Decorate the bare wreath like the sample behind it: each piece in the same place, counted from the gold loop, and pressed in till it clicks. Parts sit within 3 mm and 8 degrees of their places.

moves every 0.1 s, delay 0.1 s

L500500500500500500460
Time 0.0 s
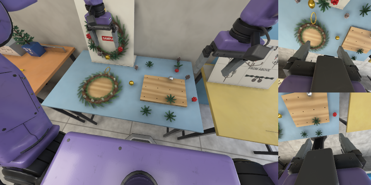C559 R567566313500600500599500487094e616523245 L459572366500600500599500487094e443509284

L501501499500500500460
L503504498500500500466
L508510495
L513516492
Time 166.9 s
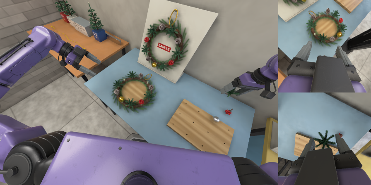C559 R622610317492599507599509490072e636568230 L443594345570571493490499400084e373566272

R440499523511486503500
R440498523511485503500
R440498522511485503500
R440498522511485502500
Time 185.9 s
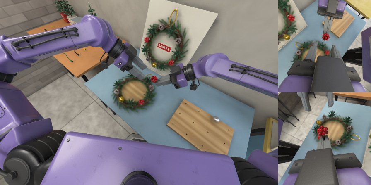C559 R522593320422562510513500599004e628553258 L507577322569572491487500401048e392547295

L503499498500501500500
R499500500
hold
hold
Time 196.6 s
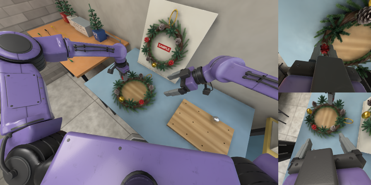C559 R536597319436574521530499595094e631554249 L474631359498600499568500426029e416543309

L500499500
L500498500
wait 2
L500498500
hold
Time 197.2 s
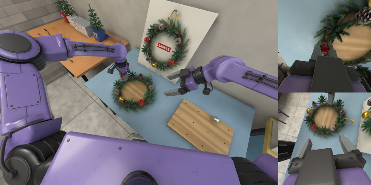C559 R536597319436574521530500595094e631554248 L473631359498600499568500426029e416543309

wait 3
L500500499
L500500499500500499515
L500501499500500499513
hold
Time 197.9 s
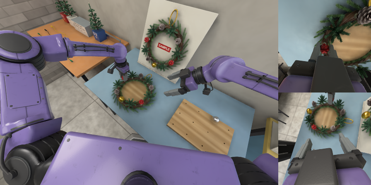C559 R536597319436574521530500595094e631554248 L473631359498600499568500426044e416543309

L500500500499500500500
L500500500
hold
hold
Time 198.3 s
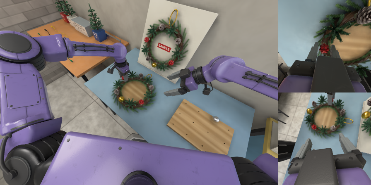C559 R536597319436574521530500595094e631554248 L474631359499600498568500426042e416543309

L500497500
L499493500
L499486500
L499478499
L500468499
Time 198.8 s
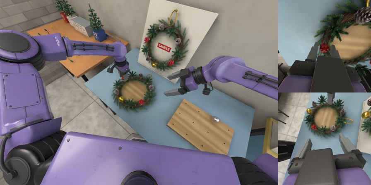C559 R536597319436574521530500595094e631554248 L473629359499600498568499426042e416542308

L501461499e496486491
L500457499500501500500
L497457499501502498540
L491458499503506495540
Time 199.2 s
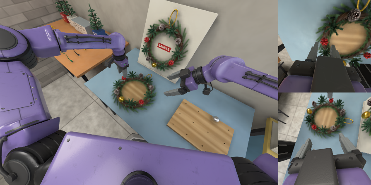C559 R536597319436574521530500595094e631554248 L473617358499600498568500426042e415538305

L485461498505510491540
L476467496507514488512e453507475
L469473495508515486500
L464479494508515486500
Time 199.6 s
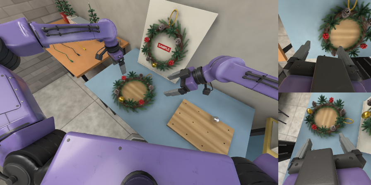C559 R536597319436574521530500595094e631554248 L469604358507600503560498420094e405535299

L462482493508515486500
L462484492508515487500
L463486492507515487500
L467488492506513488500
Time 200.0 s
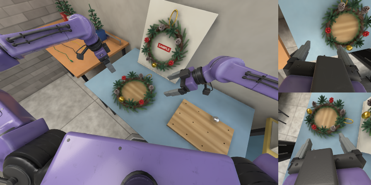C559 R537597319436574521530500595094e631554248 L457598356525596510545498410094e387544287

L472490494505511490500
L481493495504508493500
L488495497503505496500
L494497499
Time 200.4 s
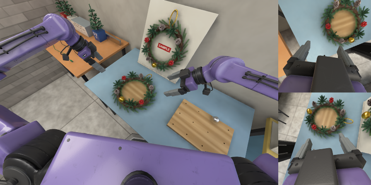C559 R537597319436574521530500595094e632554248 L447594353538592512532499405094e378552278

hold
L499499500
hold
hold
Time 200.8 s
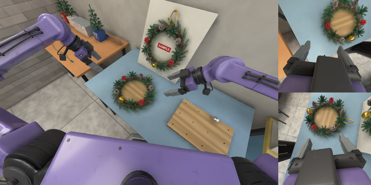C559 R536597319436574521530500595094e631554248 L445593353540591513530500404094e377554277

hold
hold
hold
hold
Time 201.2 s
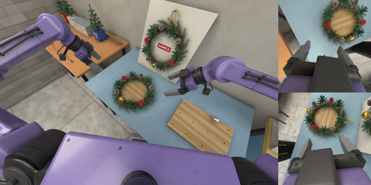C559 R536597319436574521530499595094e631554248 L445593353540591513530500404094e377554277

hold
hold
hold
hold
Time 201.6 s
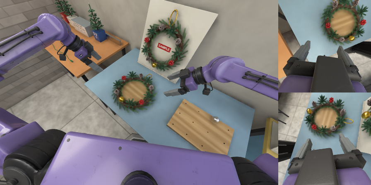C559 R536597319436574521530499595094e631554248 L445593353540591513530500404094e377554277

done
